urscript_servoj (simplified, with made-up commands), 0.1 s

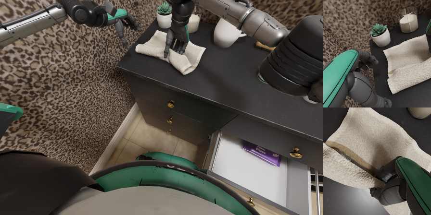R joints 91 -5 -83 45 81 -83 71, 560 113 877, -52 31 -80, 77 -23 -59, 5, tips 15 38 124, 21 58 125, 4 60 125, -13 56 121, -28 57 109. L joints 71 73 -68 107 68 -39 35, 583 268 925, 18 -26 -95, -97 12 -21, 84, tips 15 3 124, 21 -96 126, 4 -96 125, -12 -97 122, -27 -94 107. Torso joints 221. Base. Head 14 55. Camera 132 17 1250, 43 14 -89, 24 -97 -4
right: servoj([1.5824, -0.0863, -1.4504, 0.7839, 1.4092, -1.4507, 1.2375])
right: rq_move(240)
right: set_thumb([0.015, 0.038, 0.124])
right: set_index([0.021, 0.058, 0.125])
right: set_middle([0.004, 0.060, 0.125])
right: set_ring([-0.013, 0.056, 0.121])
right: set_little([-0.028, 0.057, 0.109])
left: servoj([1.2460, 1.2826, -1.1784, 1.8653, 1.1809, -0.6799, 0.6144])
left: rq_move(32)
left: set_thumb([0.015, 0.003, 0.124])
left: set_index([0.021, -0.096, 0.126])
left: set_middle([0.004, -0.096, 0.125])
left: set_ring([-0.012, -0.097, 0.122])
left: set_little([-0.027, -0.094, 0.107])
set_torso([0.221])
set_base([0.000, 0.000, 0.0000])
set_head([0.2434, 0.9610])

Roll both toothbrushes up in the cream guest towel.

right: servoj([1.5813, -0.1512, -1.4174, 0.6314, 1.4537, -1.4918, 1.1498])
right: rq_move(255)
right: set_thumb([0.015, 0.040, 0.123])
right: set_index([0.021, 0.056, 0.124])
right: set_middle([0.004, 0.058, 0.124])
right: set_little([-0.028, 0.056, 0.109])
left: set_little([-0.028, -0.097, 0.106])
set_base([0.000, 0.000, 0.0002])
set_head([0.2416, 0.9588])
